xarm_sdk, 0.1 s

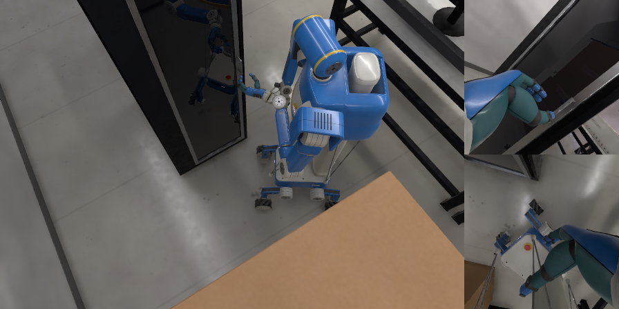R 144 -181 555, -9 91 -40, 1 -40 -92, 96, tips 15 -12 123, 21 106 124, 4 106 125. L 362 -199 1006, 38 -93 0, -93 -38 0, 35, tips 15 -22 124, 21 -72 125, 4 -72 125. Base. Camera 294 839 2457, 7 -39 -92, -100 -5 -6
right.set_servo_cartesian([144.3, -181.4, 555.3, -113.6, 1.7, 4.6])
right.set_gripper_position(850)
right.move_thumb(15.0, -12.0, 123.1)
right.move_index(21.2, 105.6, 124.2)
right.move_middle(4.1, 106.3, 125.3)
left.set_servo_cartesian([362.0, -199.3, 1006.2, -134.0, -89.8, -113.9])
left.set_gripper_position(309)
left.move_thumb(15.0, -21.9, 124.4)
left.move_index(21.0, -71.7, 125.1)
left.move_middle(4.2, -71.7, 124.9)
base.move(0.0, 0.0, 0.0)

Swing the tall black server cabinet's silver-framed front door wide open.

right.set_servo_cartesian([144.4, -181.9, 555.2, -113.6, 1.7, 4.6])
left.set_servo_cartesian([380.0, -238.0, 1003.3, -156.2, -89.7, -91.7])
left.move_thumb(15.3, -22.2, 124.1)
left.move_index(21.0, -71.9, 125.2)
left.move_middle(4.3, -71.8, 124.9)
base.move(0.1, -0.2, 0.0)
